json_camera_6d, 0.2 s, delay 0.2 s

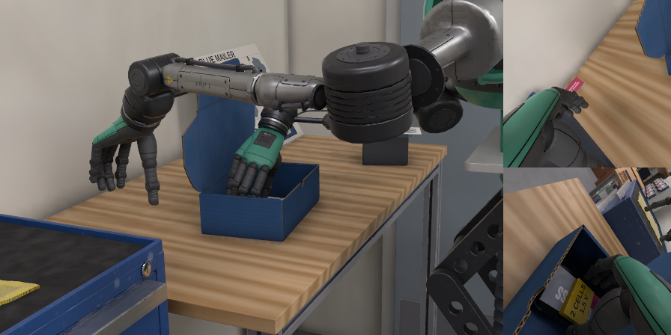R 10 64 1420, -19 92 33, -35 25 -90, 73, tips 15 3 125, 21 91 125, 4 91 126, -13 91 122, -28 93 108. L -184 33 1158, 1 96 29, 66 21 -72, 89, tips 15 5 125, 21 -99 125, 4 -99 125, -12 -99 121, -27 -98 106. Base. Camera 484, -3 -96 -26
{"right": {"position": [0.010, 0.064, 1.420], "rotation": [0.915, 0.290, -0.280, -0.355, 0.247, -0.902], "gripper": 0.073, "thumb": [0.015, 0.003, 0.125], "index": [0.021, 0.091, 0.125], "middle": [0.004, 0.091, 0.126], "ring": [-0.013, 0.091, 0.122], "little": [-0.028, 0.093, 0.108]}, "left": {"position": [-0.184, 0.033, 1.158], "rotation": [0.754, -0.199, 0.626, 0.657, 0.207, -0.725], "gripper": 0.089, "thumb": [0.015, 0.005, 0.125], "index": [0.021, -0.099, 0.125], "middle": [0.004, -0.099, 0.125], "ring": [-0.012, -0.099, 0.121], "little": [-0.027, -0.098, 0.106]}, "base": [0.000, 0.000, 0.000]}

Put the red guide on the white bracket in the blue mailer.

{"right": {"position": [0.008, 0.000, 1.402], "rotation": [0.915, 0.289, -0.281, -0.355, 0.248, -0.902], "gripper": 0.073, "thumb": [0.015, 0.003, 0.125], "index": [0.021, 0.090, 0.125], "middle": [0.004, 0.091, 0.126], "ring": [-0.013, 0.091, 0.122], "little": [-0.027, 0.093, 0.108]}, "left": {"position": [-0.184, 0.034, 1.159], "rotation": [0.754, -0.199, 0.626, 0.657, 0.208, -0.725], "gripper": 0.090, "thumb": [0.015, 0.006, 0.124], "index": [0.021, -0.099, 0.125], "middle": [0.004, -0.099, 0.125], "ring": [-0.012, -0.099, 0.121], "little": [-0.028, -0.099, 0.105]}, "base": [0.000, 0.000, 0.000]}
